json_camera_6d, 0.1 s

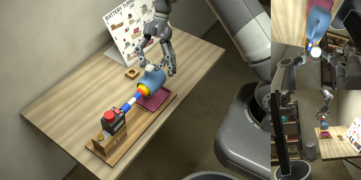R 61 -105 1101, -20 93 32, 92 29 -27, 35, tips 0 -30 176, 30 94 177, 0 28 178, -30 95 177. Base. Camera 1056, -3 -64 -77
{"arm": {"position": [0.061, -0.105, 1.101], "rotation": [0.345, -0.236, 0.908, 0.917, 0.291, -0.273], "gripper": 0.035, "thumb": [0.000, -0.030, 0.176], "index": [0.030, 0.094, 0.177], "middle": [0.000, 0.028, 0.178], "ring": [-0.030, 0.095, 0.177]}, "base": [0.000, 0.000, 0.000]}

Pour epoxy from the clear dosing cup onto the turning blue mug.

{"arm": {"position": [0.062, -0.105, 1.104], "rotation": [0.330, -0.160, 0.930, 0.917, 0.290, -0.275], "gripper": 0.020, "thumb": [0.000, -0.022, 0.174], "index": [0.030, 0.094, 0.177], "middle": [0.000, 0.017, 0.175], "ring": [-0.030, 0.095, 0.177]}, "base": [0.000, 0.000, 0.000]}
